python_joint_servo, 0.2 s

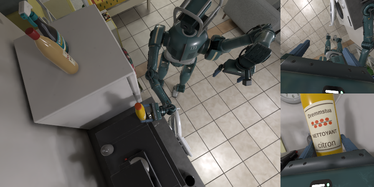R joints 75 -6 -62 44 -52 -102 77, 669 -161 365, 45 -84 30, -88 -47 0, 83. L joints 164 23 -137 65 -31 115 -154, 388 229 550, 0 0 -100, 0 -100 0, 110. Torso joints 450. Camera 785 -69 1215, -27 -16 -95, -29 95 -7
right.servo_j([1.305, -0.102, -1.077, 0.773, -0.913, -1.785, 1.344])
right.gripper.move(0.083)
left.servo_j([2.861, 0.399, -2.394, 1.130, -0.535, 2.008, -2.683])
left.gripper.move(0.110)
torso.move(0.450)

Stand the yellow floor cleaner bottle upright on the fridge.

right.servo_j([1.322, -0.102, -1.073, 0.780, -0.915, -1.783, 1.325])
right.gripper.move(0.078)
left.servo_j([2.862, 0.401, -2.394, 1.134, -0.535, 2.006, -2.682])
